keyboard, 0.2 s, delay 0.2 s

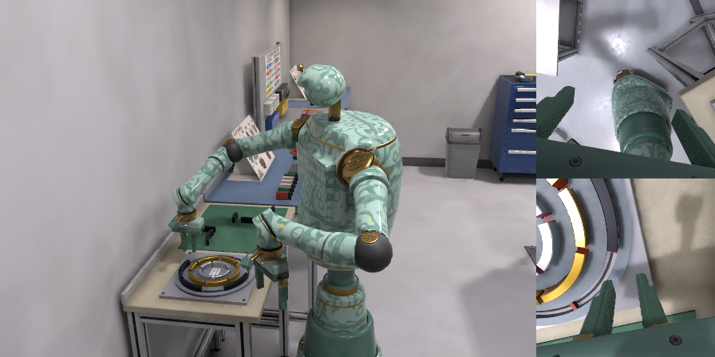R -317 886 1653, -1 100 0, -98 -1 22, 25. L -14 781 1178, 0 100 0, -52 0 86, 110. Base. Camera 1804, -1 35 94, 100 3 0

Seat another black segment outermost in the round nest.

R> d9 w41 q1
